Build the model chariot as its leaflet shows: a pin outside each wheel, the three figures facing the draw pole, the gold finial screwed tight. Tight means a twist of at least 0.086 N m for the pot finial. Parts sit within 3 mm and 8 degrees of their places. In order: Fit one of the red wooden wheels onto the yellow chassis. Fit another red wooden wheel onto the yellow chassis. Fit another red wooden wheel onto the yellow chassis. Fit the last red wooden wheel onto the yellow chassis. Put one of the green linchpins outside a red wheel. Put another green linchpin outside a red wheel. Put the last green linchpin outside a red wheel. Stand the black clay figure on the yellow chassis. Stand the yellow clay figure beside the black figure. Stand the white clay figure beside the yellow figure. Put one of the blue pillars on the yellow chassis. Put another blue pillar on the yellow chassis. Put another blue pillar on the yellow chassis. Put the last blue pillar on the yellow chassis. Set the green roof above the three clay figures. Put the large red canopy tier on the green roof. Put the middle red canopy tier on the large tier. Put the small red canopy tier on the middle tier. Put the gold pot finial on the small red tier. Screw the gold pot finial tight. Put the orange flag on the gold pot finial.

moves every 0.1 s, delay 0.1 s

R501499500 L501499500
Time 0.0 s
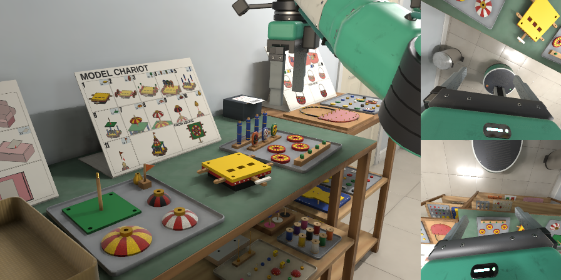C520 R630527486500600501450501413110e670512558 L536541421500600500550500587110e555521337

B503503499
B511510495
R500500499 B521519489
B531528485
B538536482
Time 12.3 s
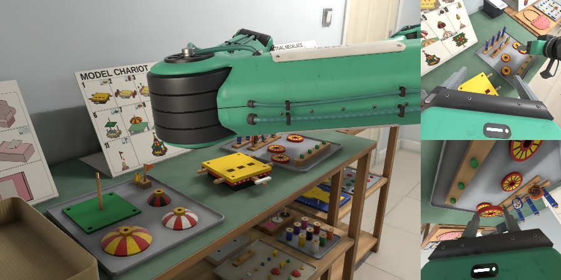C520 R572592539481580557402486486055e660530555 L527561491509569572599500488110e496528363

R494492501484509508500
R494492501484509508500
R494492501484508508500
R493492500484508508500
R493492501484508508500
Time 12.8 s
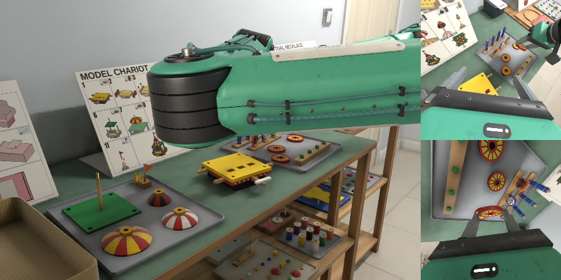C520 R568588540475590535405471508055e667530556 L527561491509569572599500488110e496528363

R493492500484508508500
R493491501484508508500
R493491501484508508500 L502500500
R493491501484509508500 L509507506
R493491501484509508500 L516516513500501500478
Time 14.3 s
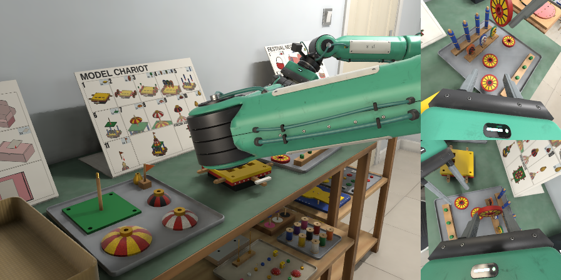C520 R556575544438575478441473576055e683535554 L553593514510570571599500486060e506548392

R497496499495503503500 L501513499500501501500
hold
hold
hold
hold
hold
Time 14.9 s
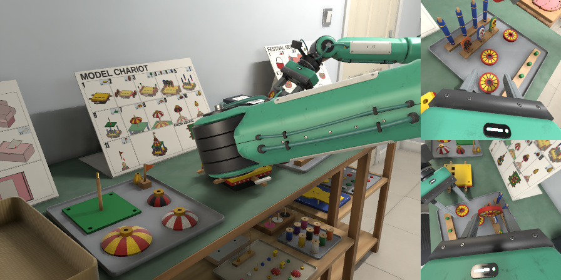C520 R554573544433570474445477580055e684536554 L554599515511570571599500485060e508552393

L500498498
R500499497 L500498497
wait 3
L500499499
hold
hold
L500509497
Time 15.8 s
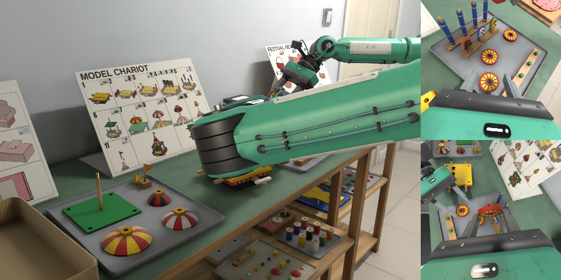C520 R554574544433570474445477580055e684536554 L554599515510570571599500485060e508552392

L500518496
L500521496
L501516498
L501508499
L501502499
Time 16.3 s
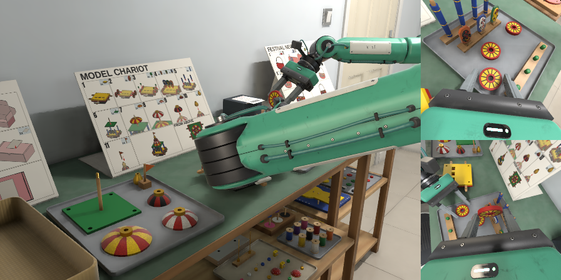C520 R554574544433570474445477580055e684536554 L554607514510570571599500485060e509556391

hold
L500499498501500499460
L500499498501500499460
L500499498500500500460
L501499499500500500490
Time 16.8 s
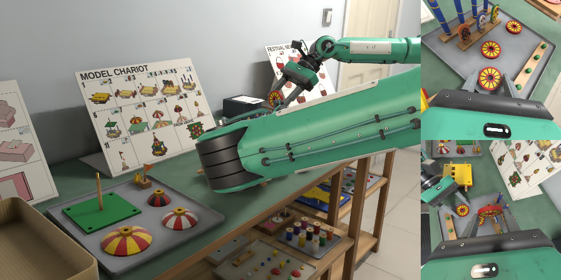C520 R554574544433570474445477580055e684536554 L554607514511569571599500485055e509557391

L501499499500500500490
L500499499500500500490
hold
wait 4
L501485499
L500470498500499500500e493482502
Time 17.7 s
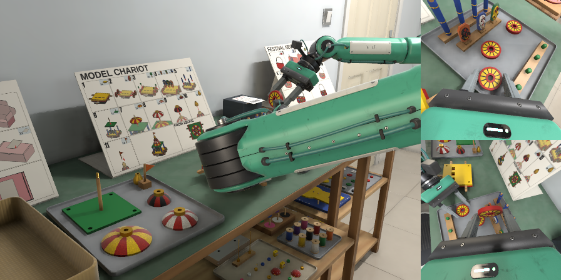C520 R554574544433570474445477580055e684536554 L554607514511569571599500485055e509557391

L496458497499497498500
L492455494497494495500
L488466491495491491500
L486484489493489489500
L483495489493487488500
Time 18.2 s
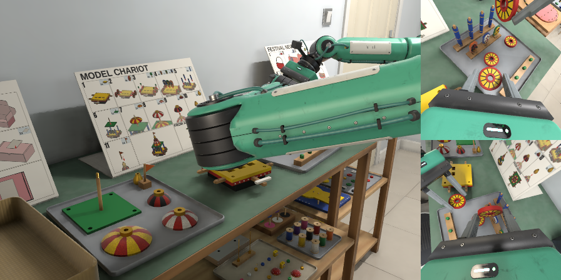C520 R554573544433570474445477580055e684536554 L550589511510572568599490496055e505547389

L482497488493487488500
L483499488493487488500e497497493
L483498488493487488500
L484498488493487488500
L484498488493487487500
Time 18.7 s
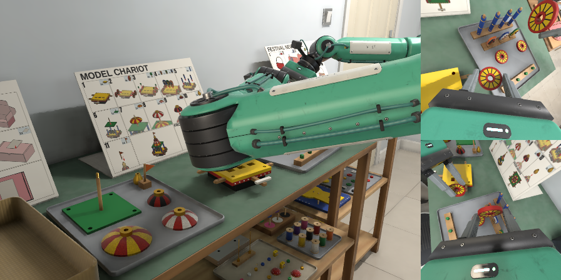C520 R554573544433570474445477580055e684536554 L541588507511578561594472519055e503546386

L483499488493487487500
L483499487492487488500
L484498487492487488500
L484497488493487488500
L484498488493487488500
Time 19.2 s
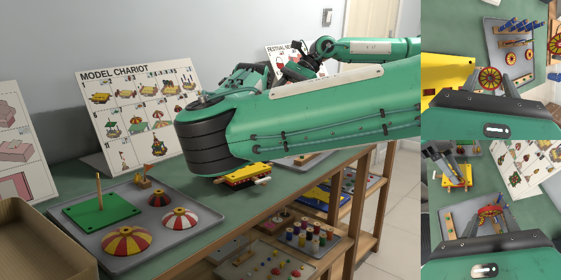C520 R554574544433570474445477580055e684536554 L533587501516584553578457545055e502546381

R500499497 L484498488493488488500e498497495
R496501488 L484498488493488488500
R490504477 L484498488493487488500
R484508465 L484498488493487488500
R481510458 L483498488493487488500
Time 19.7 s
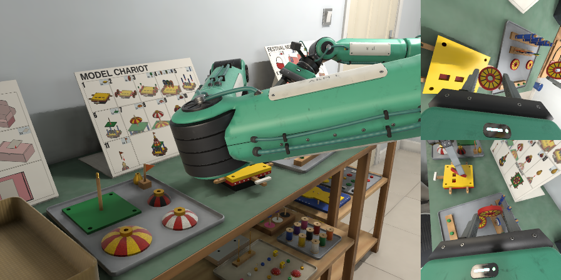C520 R551575538433570475445477580055e680537554 L523587495524586545551450569055e501545377

R480512454 L484498488493487488500
R480512455e470507499 L485497488493487488500
R481514456e468509497 L485497488493487488500
R483516461 L485497489493487488500
R487522469 L484497489493487488500
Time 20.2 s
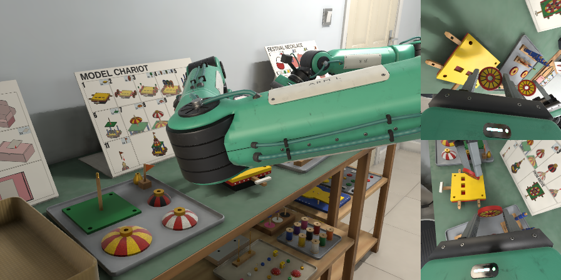C520 R541581518433570475445477580055e668541554 L515586490532586540525451584055e500545375

R492525480 L485497489493487488500
R496525489 L485497489492487488500
R499520495 L485497489492487488500
R501512498 L485497490493487488500
L485497489493488488500e499497498
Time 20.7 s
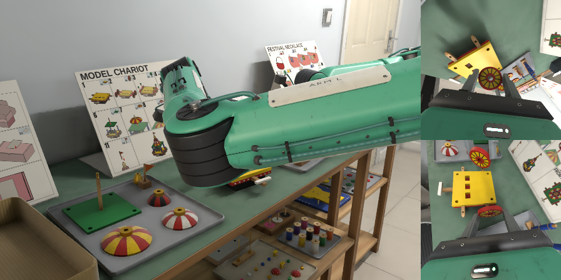C520 R537595508433570475445477580055e661549551 L506585484542583537491464593055e500545372

L485497489493487488500
L484496489493487488500
L485497489493487488500
L485497489493487488500
L485499490493487488500
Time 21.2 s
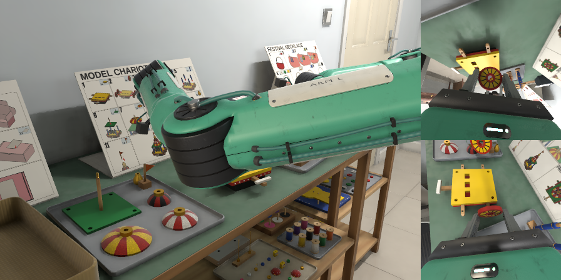C520 R537595508433570475445477580055e661549551 L498583480550578537465479591055e499544370

L485501490493488488500
L488513492494490490500
L491524494495492493500
L496528496497495496500
L499523498
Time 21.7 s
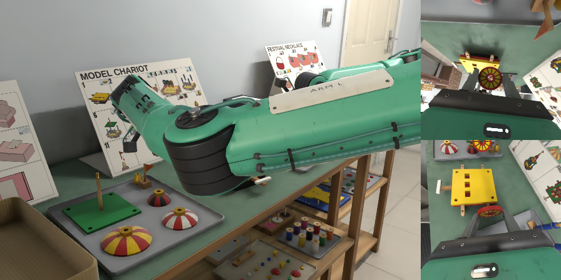C520 R537595508433570475445477580055e661549551 L490589476557572539445499584055e500547370

L500513498
L501504499
hold
L501499499
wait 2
R500499500
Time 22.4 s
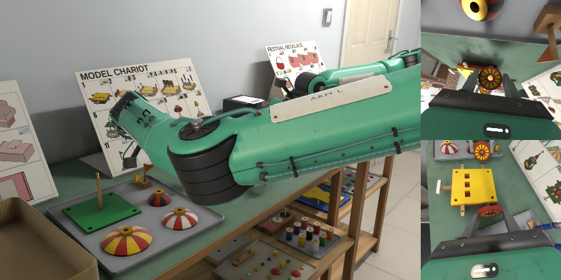C520 R537595508433570475445477580055e661549551 L490595475557572539444500583055e501550370

hold
R501499500
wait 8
L501499500
hold
hold
hold
R500509499 L502509500
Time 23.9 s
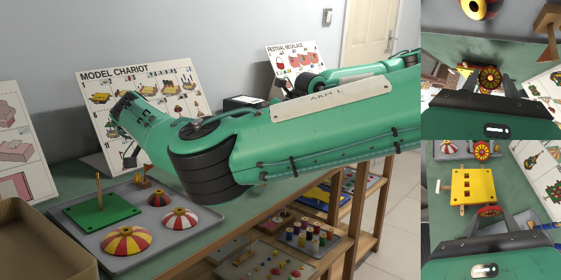C520 R537595508433570475445477580055e661549551 L490595475557572539444500583055e501550371

R500520499499499500500 L504518500e503507506
R500524499 L504521501500500499500e504508507
R500520499 L503517501e504507507
R498512497 L505511502e504505505
R496506495 L507504503
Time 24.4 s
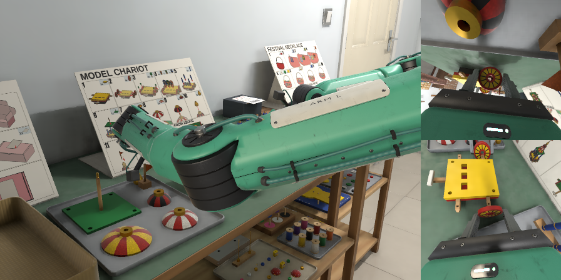C520 R536605508433570473444478580055e661553550 L491604476558571539444501583055e502553372

R494501494 L508500504
R493499494 L507499504
L505499502
hold
hold
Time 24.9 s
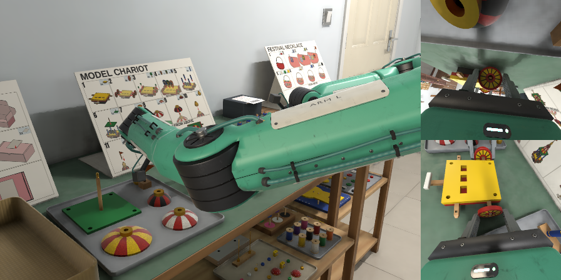C520 R533606506433570473445478580055e657555549 L494604478558571539444500583055e503554373

R501499499
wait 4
R496499496 L505499502
R492499493 L510499505
R490499491 L512499507
R491499492 L510500506
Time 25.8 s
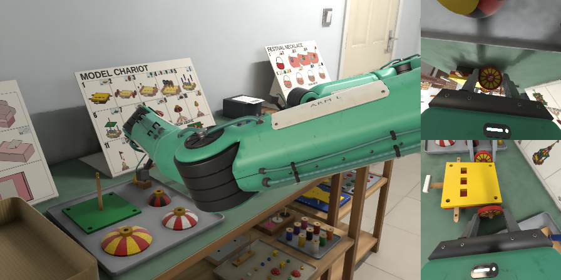C520 R531606505433570473444478580055e655555548 L496604480558572539444500583055e503554373

R494499495 L507499504
hold
hold
hold
R501499499500500501514 L501499499501500500514
R501499499500500501505 L501499499501500500505
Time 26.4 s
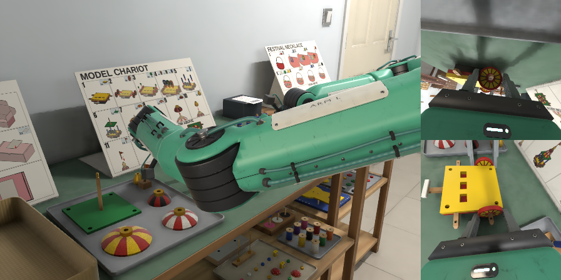C520 R529606503433570474445477580055e652556547 L499604481558572539444500583055e503555374

hold
hold
hold
hold
R507488502e504492504 L495488496
R514476506501500499500e509484508 L490476493500500501500
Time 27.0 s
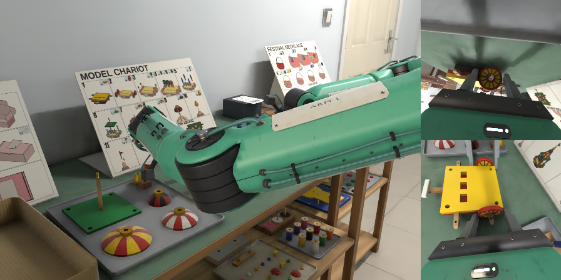C520 R529605503433569473445477580060e653556547 L498604481558571539444500583060e503555374

R515465509503500496500e506476510 L494463495500502504500
R513463511505500492500 L502459500500504508500
R513475516508500489500 L507470505500507512500
R516491520510499486500 L508486506500509514500
R518499522511499485500 L508494507500510515500
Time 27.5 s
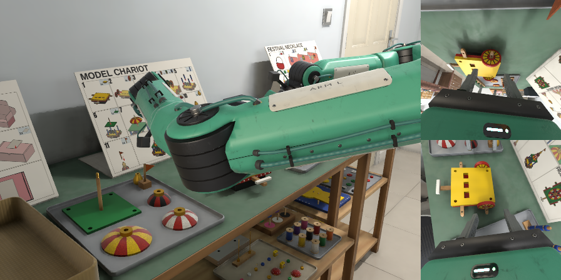C520 R537591510442579480442477578060e655545552 L498589481551579536450493587060e500546372

R518500522512500484500 L508495508501510516500
R518500522512500484500 L509495507501510517500e498486509
R518499522512499485500 L508494507501510516500
R518499523512499485500 L507495507501509516500
R518499523512500484500 L508495507500509516500
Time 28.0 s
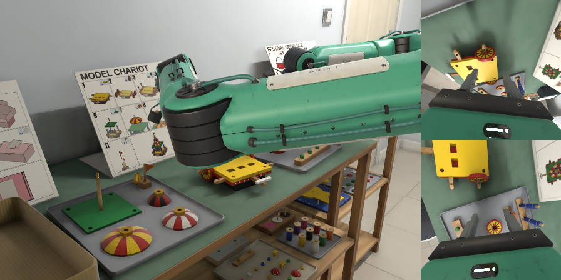C520 R546591522467594498435479573060e652536553 L501586485532590530471479594060e499539376

R518499523512500484500 L508494507500510516500
R518499522512500485500 L508494507501510516500
R519498522512500484500 L508494508501510516500
R519497522511500484500 L507494508501509516500
R519497523512500484500 L508494508500510517500
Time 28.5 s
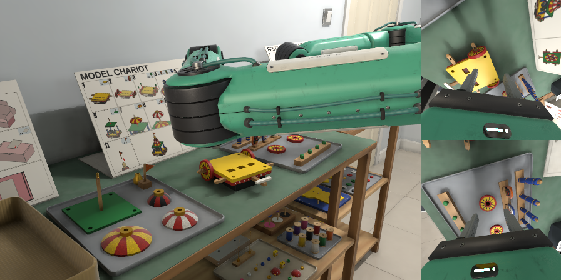C520 R556591534495598518429484569060e647529553 L505584489509596528495473596060e499534380

R519498523512499485500e487489497 L508494507500510517500
R518496523512499485500e487487497 L508493508501510516500
R518496522511500485500e486491496 L507493508501509516500e502489512
R518496522512500485500 L508493508500509516500e503488514
R518496522512500485500 L508492508500509516500e503488513
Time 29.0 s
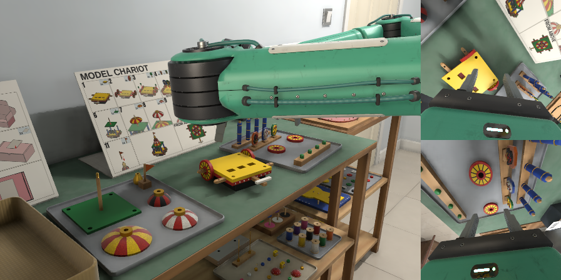C520 R566590547522590537425491566060e641523552 L509582494485594529521474594060e500528385

R518496522512500484500e484486495 L508492508501510516500
R517498521511499484500e481479493 L508493508501510516500
R515507519510499487500e481484493 L508492508501510516500e502493508
R512519514508500490500e483500493 L508492508501509516500e504493512
R508524508505500494500 L508493509500509516500e505493514
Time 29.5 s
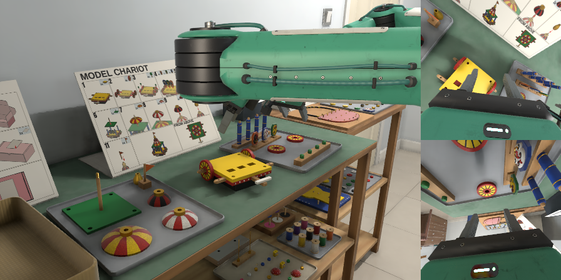C520 R575592558544573553423499564060e634515550 L513578498464586536544482588060e501522391

R503521503 L508491510500509516500e505489513
R501514500 L509492509500510516500
L509491508501510516500
R500499498 L508493506501508513500
L505495504501505509500
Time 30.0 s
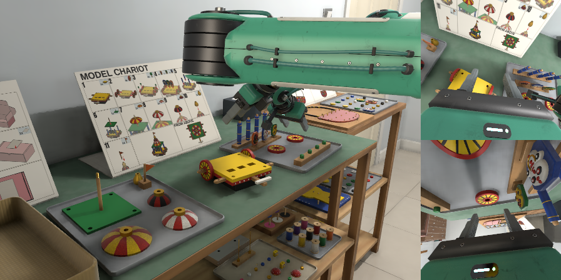C520 R576599560546570555423500564060e631519548 L517574503448573544562496579060e504517397

L502497502
L501498500
L501499499500500500500
hold
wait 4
R501509497
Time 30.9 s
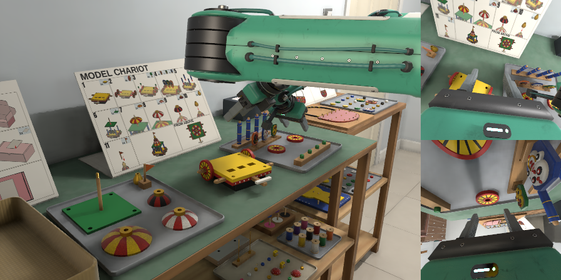C520 R576599559546570555423500564060e631519548 L518574505445570546564500577060e504517399

R501519496
R500521497 L500499499
R500515499501500500500
R501508499
hold
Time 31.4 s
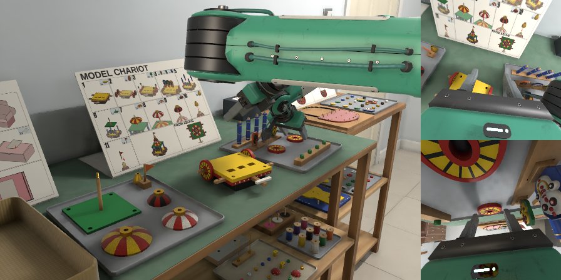C520 R576608559546569555423500564060e629524547 L518574505445570546564500577060e504517399

hold
R500499498500500500460
R500499499500500500460
R500499499500500500490
R501499499500500500490
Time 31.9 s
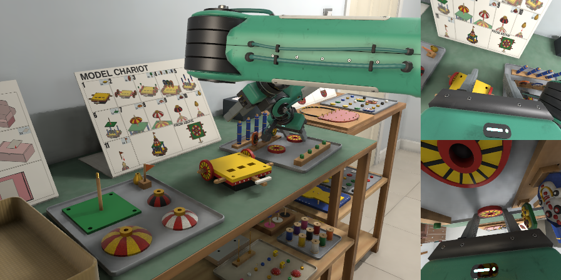C520 R576608559546569555423500564055e629524547 L518574505445570546564500577060e504517399

R501499499500500500490
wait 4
R500486499
R500472499499501501500
R500464498495501506500
R501465498491502509500
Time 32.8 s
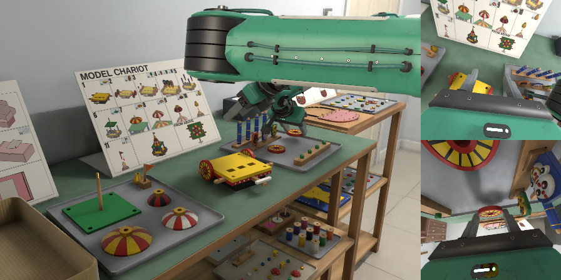C520 R575601559545571554424500565055e631521548 L518574505445570546564499577060e504517399

R500475498488502512500
R499487498487503513500 L502499500
R499492498487503513500 L510503508
R499493498488503513500 L521507517
R499492498487502514500 L532512525e519508536
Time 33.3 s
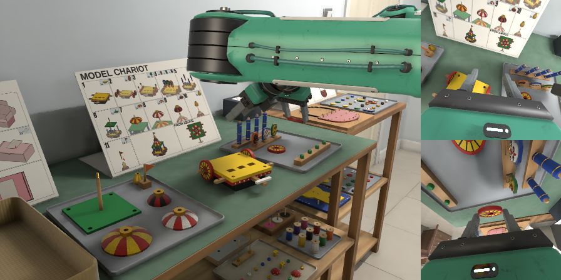C520 R575591558529589535427497568055e645516553 L521575507445570546564499577060e505517401

R499492497487502514500e529503506 L538514531
R499491497487503514500e528502505 L542515534
R498490497487503514500e527502504 L542515533
R498492497487502514500e526505503 L539517531
R498491497487502514500e524504502 L537519530
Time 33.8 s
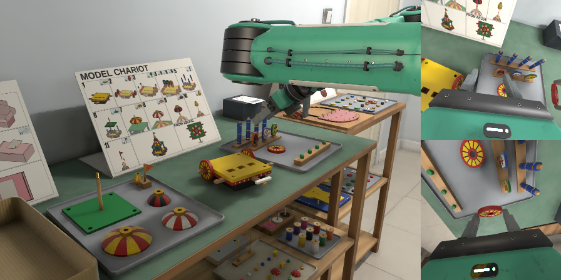C520 R574587557503600510432495573055e664517556 L543584525445570546564500577060e523524425

R498490497487503514500e524505502 L529523523
R498489497487503514500 L521528515
R498489497487502514500 L510528507
R498488496487502513500 L504523502
R498489496487503513500 L501513499
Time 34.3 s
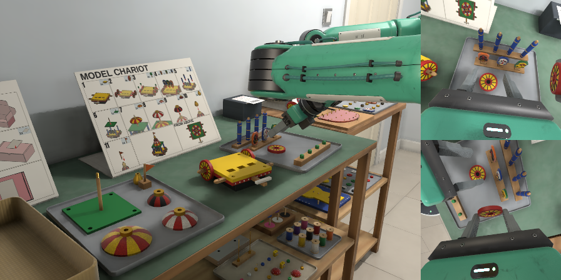C520 R573582556478597487436496577055e677520556 L553597533445570546564500577060e533534434

R498489497487503514500 L501504499
R499488498487503514500
R499488498488502514500
R498487498488502514500
R499488498488502513500
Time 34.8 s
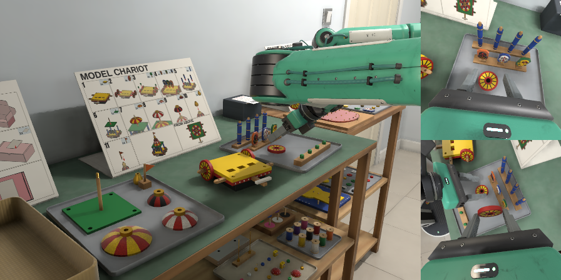C520 R572577555453583468441498581055e688524555 L553599534445570546564500577060e533535434

R499490498489502511500
R499492499492502508500
hold
hold
hold
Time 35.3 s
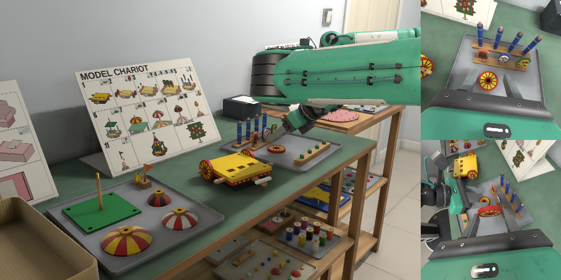C520 R571574555443572461443500582055e692526554 L553599534445570546564500577060e533535434

hold
hold
R501498497
R501498497500500501500
hold
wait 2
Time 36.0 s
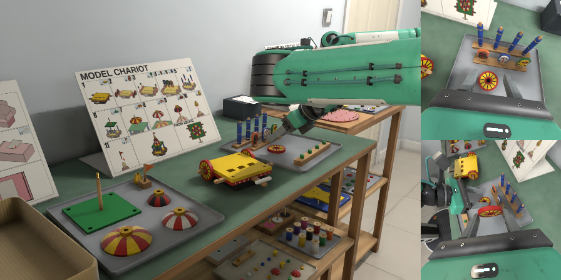C520 R572574555443572460443500582055e693527554 L553599534445570546564500577060e533535434

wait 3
L500509498
L500520498500500501500
L500522498e506512501
L500516498e506507503
L500508498e503504501
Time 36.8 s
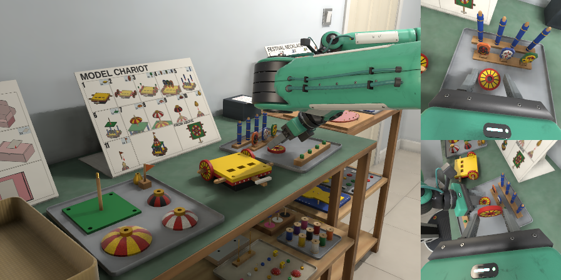C520 R571574555443572460443500582055e692526554 L553606533445569546564500577060e535539434

hold
L500498499
hold
L500499499500500500460
L500499499500500500460
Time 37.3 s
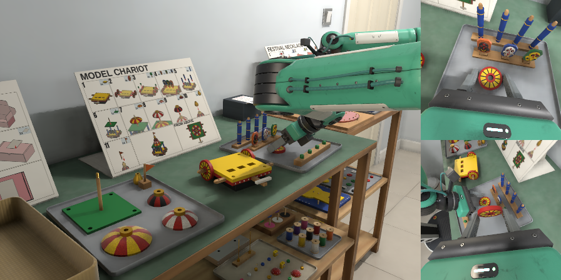C520 R572574555443572460443500582055e692526554 L552608533445569546564500577060e535539434

L500499498500500500460
L501499498500500500490
L501499499500500500490
L500499499500500500490
hold
hold
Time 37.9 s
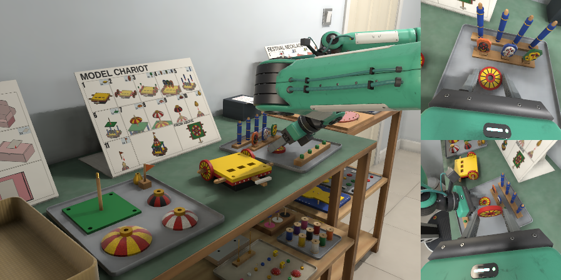C520 R572574555443572460443500582055e692526554 L553608533445569546564500577055e535539434

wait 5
L499499498
hold
hold
hold
L501485499
L500470498
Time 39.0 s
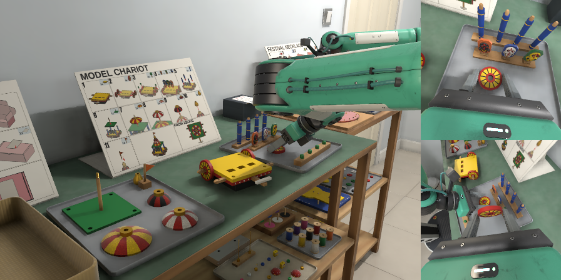C520 R572574555443572460443500582055e692526554 L552608533445569546564500577055e535539434

L498455496500499498500e490476497
L496451492500498496500e487473494
L491460485500495491500e482481487
L485475477500492486500e476492478
L481487473500490484500
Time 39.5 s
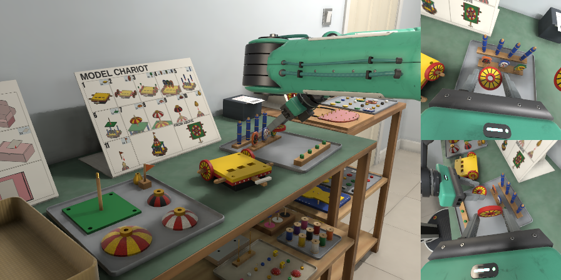C520 R572574555443572460443500582055e692526554 L550588530448573544561496579055e528529430

R499499497 L481494472499490484500
R496501487 L482497473499490483500
R491503474 L482497473499490483500
R486505461 L483497472499490483500e481506472
R484506453e485500503 L483497472500490484500e483506472
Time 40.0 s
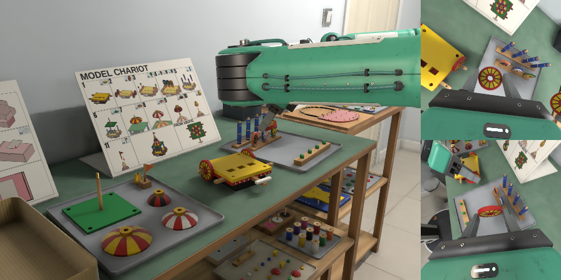C520 R569575550443572460443500582055e691527554 L541584517465587535543482588055e515531416

R483507449 L483496473500489484500e484508471
R482506449500500500500 L483497473499490484500e486509472
R482508449 L483497473499490483500e487509471
R482507449 L483496473500490483500
R482507449 L483496473500490484500
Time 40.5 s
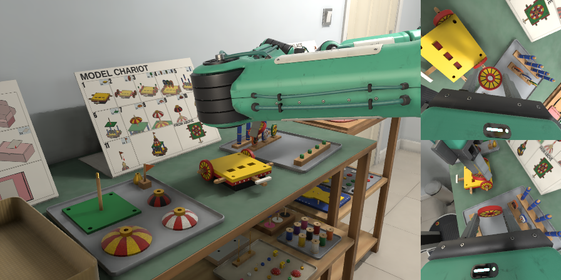C520 R560579525443572461443500582055e682527555 L531583503487595529519474595055e506535400

R483507449 L483496473499490484500
R483509452 L483495474499490483500
R484513454 L483495474499490483500
R488520463e469508497 L483495474500490483500
R492525475 L483495474500490484500e495507471
